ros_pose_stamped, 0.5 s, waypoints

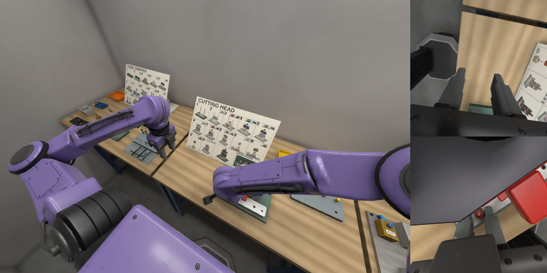R 364 43 65, 29 -14 -95, -42 -91 0, 21. L 336 335 200, 0 0 -100, 100 0 0, 42. Base. Camera 120 40 652, 59 33 -73, 49 -87 0
right_pose: {position: {x: 0.3640, y: 0.0426, z: 0.0648}, orientation: {x: 0.964, y: -0.214, z: 0.157, w: 0.036}}
right_gripper: {position: 0.0213}
left_pose: {position: {x: 0.3357, y: 0.3349, z: 0.2002}, orientation: {x: 0.706, y: 0.708, z: 0.000, w: 0.000}}
left_gripper: {position: 0.0419}
base: {forward: 0.0000, left: 0.0000, turn_left: 0.000}

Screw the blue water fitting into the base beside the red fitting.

right_pose: {position: {x: 0.3182, y: -0.0432, z: 0.1157}, orientation: {x: 0.972, y: -0.183, z: 0.143, w: 0.027}}
left_pose: {position: {x: 0.3354, y: 0.3346, z: 0.2003}, orientation: {x: 0.706, y: 0.708, z: 0.000, w: 0.000}}
base: {forward: 0.0001, left: 0.0000, turn_left: 0.000}
